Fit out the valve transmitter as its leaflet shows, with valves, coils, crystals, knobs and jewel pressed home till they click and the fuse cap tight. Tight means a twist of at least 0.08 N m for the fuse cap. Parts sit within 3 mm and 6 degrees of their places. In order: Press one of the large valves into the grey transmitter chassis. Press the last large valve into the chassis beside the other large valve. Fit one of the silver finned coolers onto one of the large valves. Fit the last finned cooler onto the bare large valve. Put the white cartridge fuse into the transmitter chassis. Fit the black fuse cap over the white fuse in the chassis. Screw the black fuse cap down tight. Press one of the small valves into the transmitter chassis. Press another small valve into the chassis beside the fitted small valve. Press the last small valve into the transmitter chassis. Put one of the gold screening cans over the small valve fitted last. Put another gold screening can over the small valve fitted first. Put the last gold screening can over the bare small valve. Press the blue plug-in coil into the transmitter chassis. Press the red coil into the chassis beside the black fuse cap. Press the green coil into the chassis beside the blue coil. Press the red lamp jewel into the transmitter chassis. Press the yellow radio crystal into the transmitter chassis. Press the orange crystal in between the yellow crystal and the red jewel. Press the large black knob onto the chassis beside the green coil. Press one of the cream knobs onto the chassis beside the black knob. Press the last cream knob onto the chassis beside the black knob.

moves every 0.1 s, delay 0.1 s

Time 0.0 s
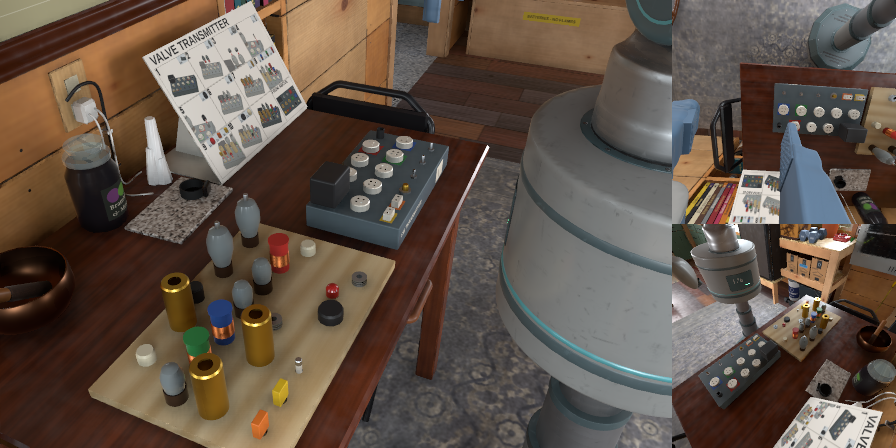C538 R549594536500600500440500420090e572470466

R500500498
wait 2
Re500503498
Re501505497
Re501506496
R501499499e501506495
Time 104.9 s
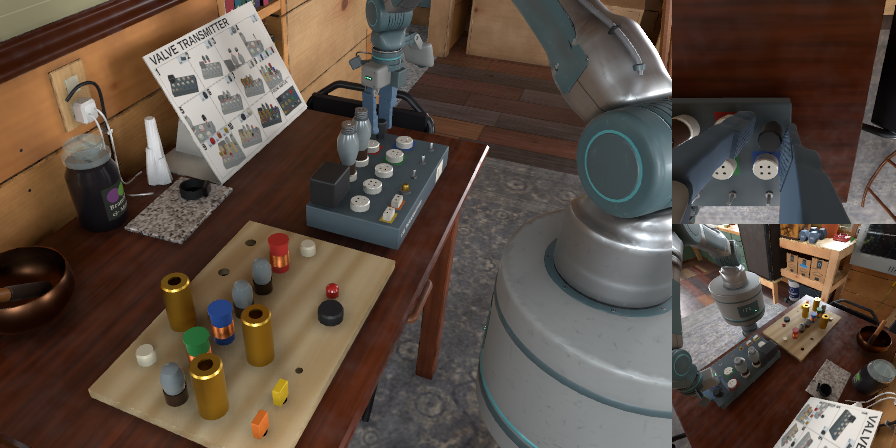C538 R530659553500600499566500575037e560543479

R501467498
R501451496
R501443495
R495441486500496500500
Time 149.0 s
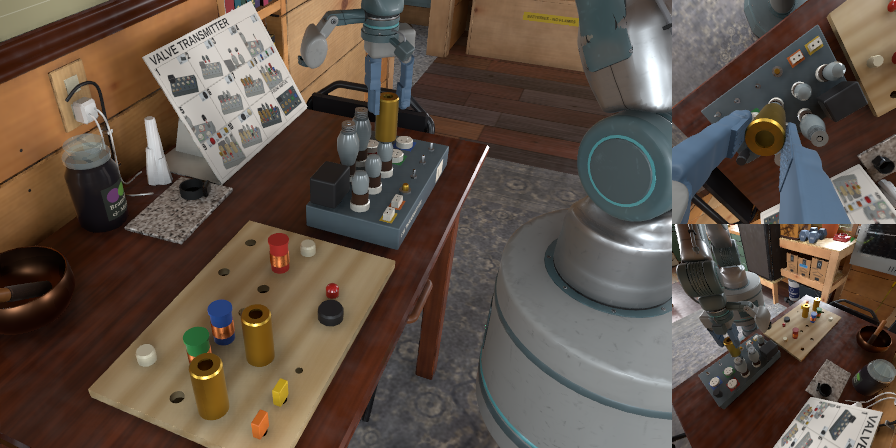C538 R522629509500600501404500474040e563507445

R501510499
R501515499
R500518498
R500518498
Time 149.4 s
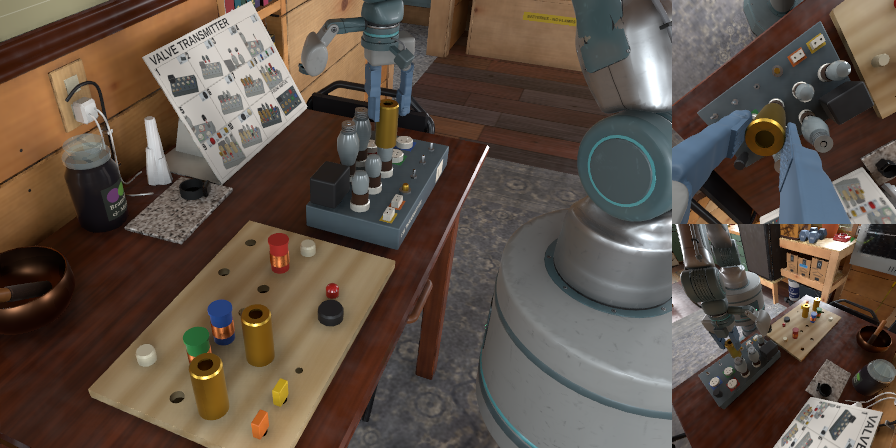C538 R523634509500600501404500474040e561509447

R499518497
R499518498
R500518498
R500516498
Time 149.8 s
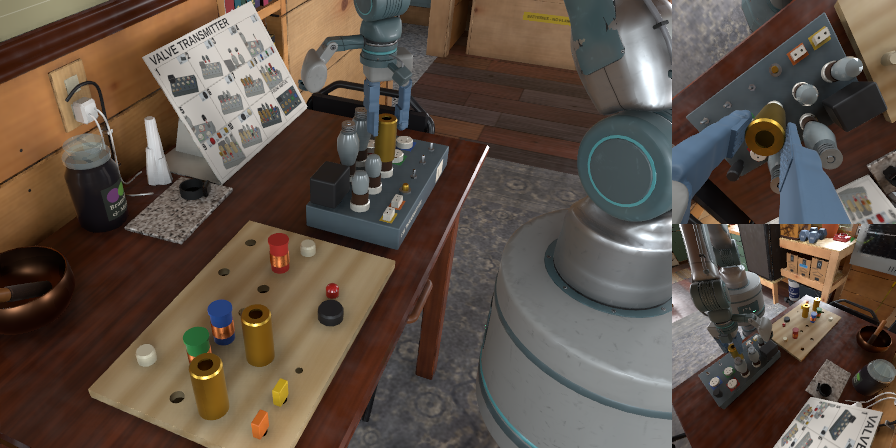C538 R522642509500600501404500474040e559512451

R500512498
R500510499
R500510499
R501511500
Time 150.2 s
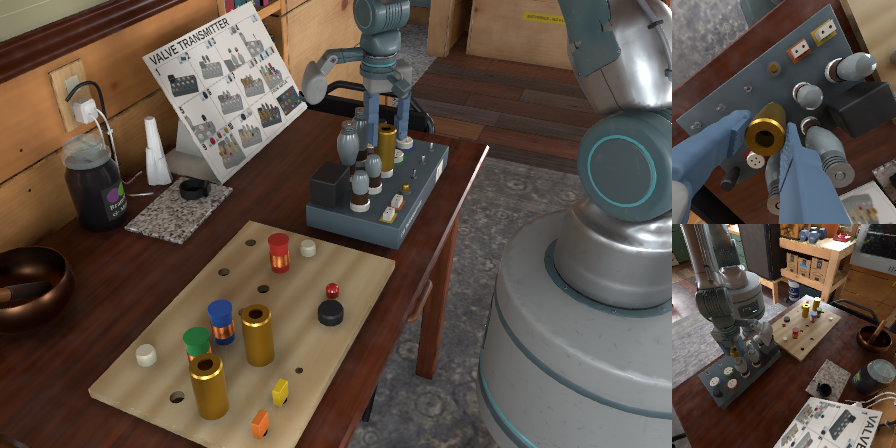C538 R522646509500600501404500474040e558514453

R501512500
R500510500
R500504499
hold
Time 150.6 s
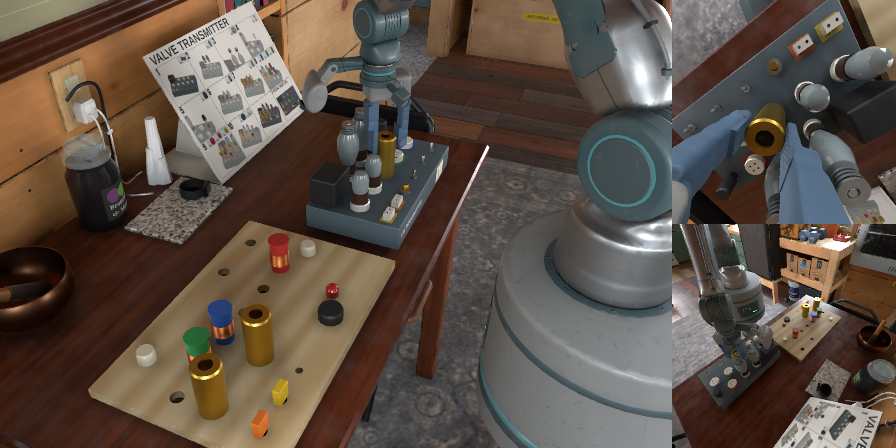C538 R522650509500600501404501474040e557516454

hold
R499500499
R499500499500500500514
R498500500500500500507
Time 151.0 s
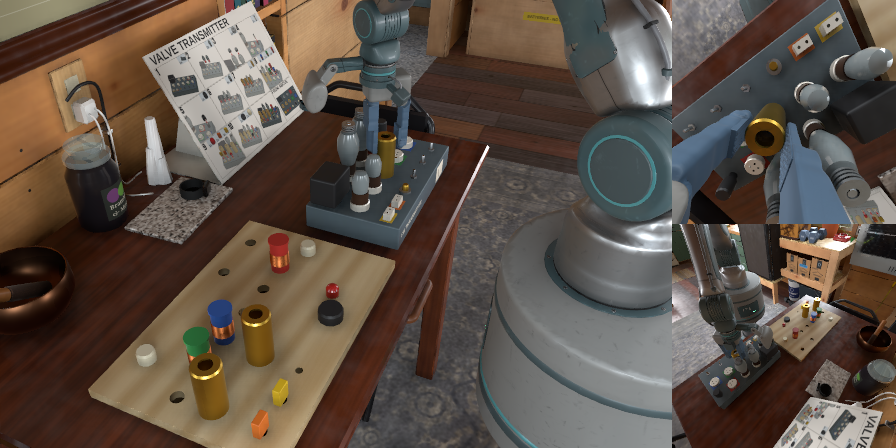C538 R522650509501600501404501474040e557516454

hold
R500500499
hold
hold
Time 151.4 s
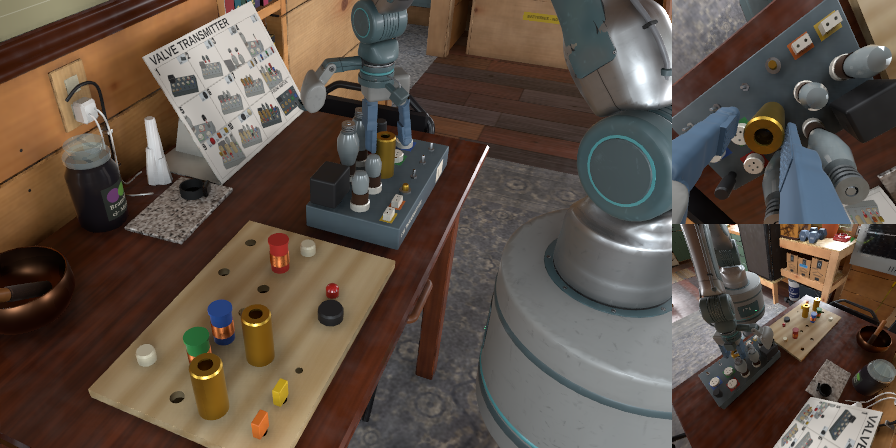C538 R522650509500600501404501474049e557516454

hold
hold
R500498499
R501487498
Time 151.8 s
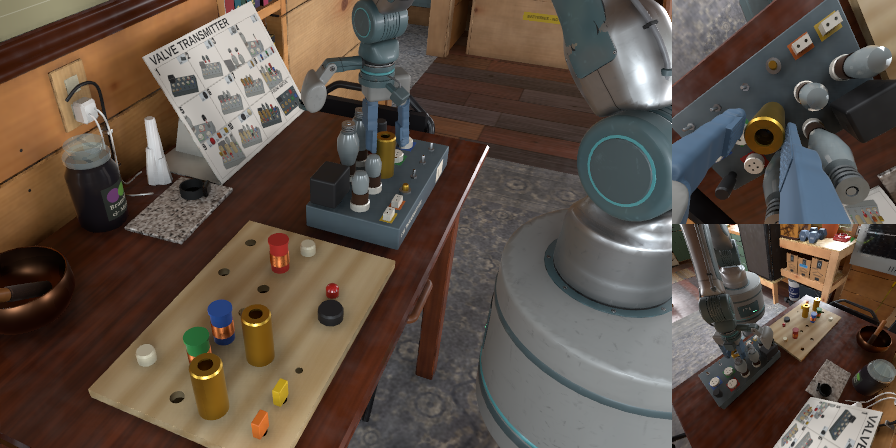C538 R522649509500600501404500474048e557516454

R502472498
R500458495
R496452489
R486462472500499500500
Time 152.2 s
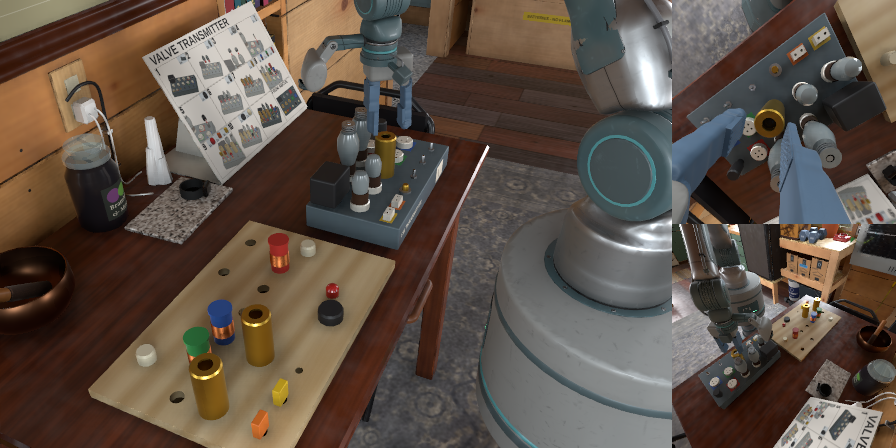C538 R522634507500600501404500474048e561508446

R477478454500499500506
R472495442500499500500
R471504439500499500500
R472509439
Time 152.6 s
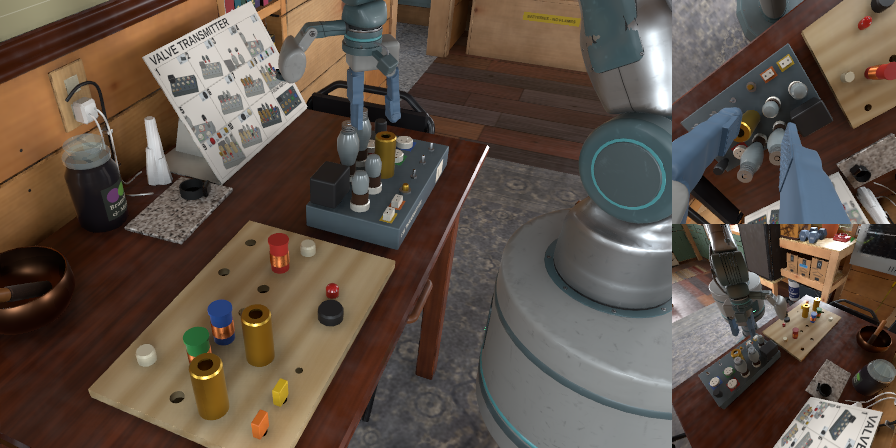C538 R511629487500600502404501472054e559502433

R473510439499498500497
R474509438
R475509438499499501500
R474508438499499501500
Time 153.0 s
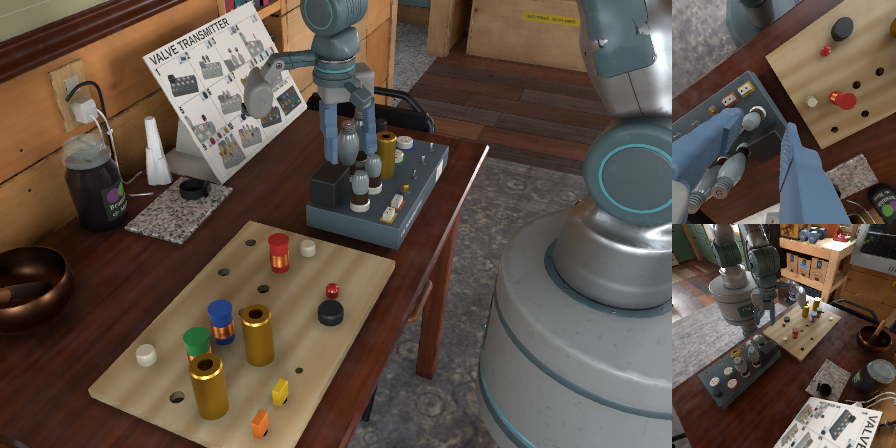C538 R500632462500600502404501471051e554501423

R473509439
R470510440499499501500
R469511441499499501500
R469511440499498501500
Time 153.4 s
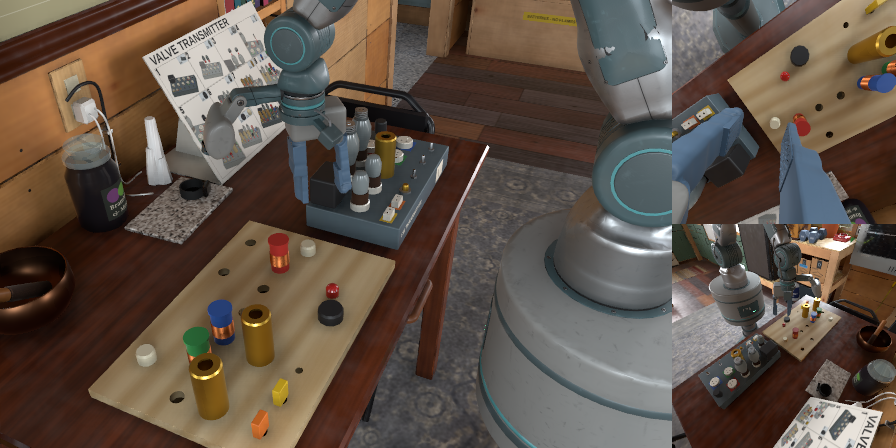C538 R487636438500600502405501469051e547502414

R470511439
R471509439
R471508441498499500500
R472509442
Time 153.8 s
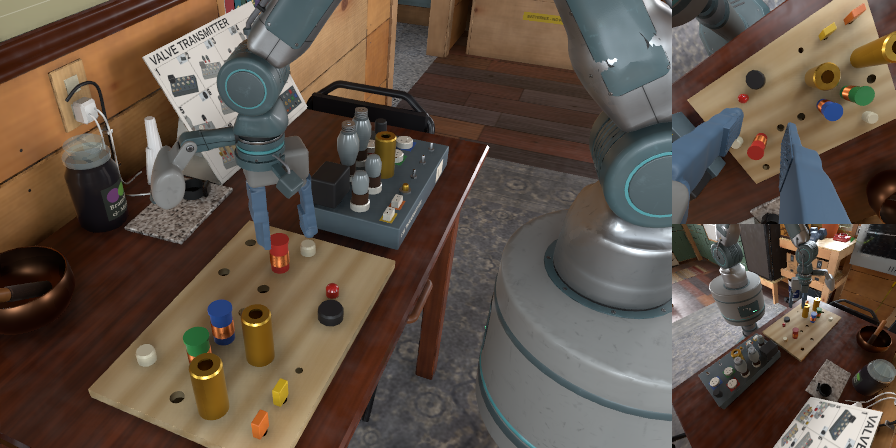C538 R475639413500600502405501468051e538505403

R473511443499499501500
R475512442499499501500
R476512442499498501500
R476513443
